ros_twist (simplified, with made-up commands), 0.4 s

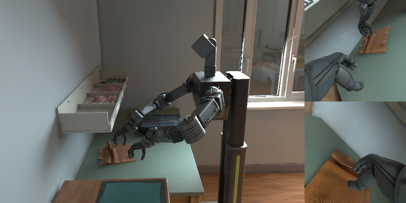R 595 -27 92, 7 1 -100, 99 8 7, 30, tips 13 18 105, 17 61 105, 3 61 105, -11 61 102, -23 63 92. L 474 192 122, 13 -6 -99, -89 43 -14, 44, tips 12 -11 104, 18 -67 105, 3 -68 105, -11 -68 102, -23 -70 92. Base. Camera 377 1507 867, 1 -95 -31, -100 0 -2

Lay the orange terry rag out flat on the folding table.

right_twist: {linear: {x: -0.047, y: -0.121, z: 0.000}, angular: {x: 0.00, y: -0.03, z: 0.15}}
right_gripper: {position: 0.030}
right_thumb: {thumb_x: 0.000, thumb_y: 0.000, thumb_z: 0.000}
right_index: {index_x: 0.000, index_y: 0.000, index_z: 0.000}
right_middle: {middle_x: 0.000, middle_y: 0.000, middle_z: 0.000}
right_ring: {ring_x: 0.000, ring_y: 0.000, ring_z: 0.000}
right_little: {little_x: 0.000, little_y: 0.000, little_z: 0.000}
left_twist: {linear: {x: 0.000, y: 0.000, z: 0.000}, angular: {x: 0.00, y: 0.00, z: 0.00}}
left_gripper: {position: 0.044}
left_thumb: {thumb_x: 0.000, thumb_y: 0.000, thumb_z: 0.000}
left_index: {index_x: 0.000, index_y: 0.000, index_z: 0.000}
left_middle: {middle_x: 0.000, middle_y: 0.000, middle_z: 0.000}
left_ring: {ring_x: 0.000, ring_y: 0.000, ring_z: 0.000}
left_little: {little_x: 0.000, little_y: 0.000, little_z: 0.000}
cmd_vel: {linear: {x: 0.000, y: 0.000}, angular: {z: 0.000}}
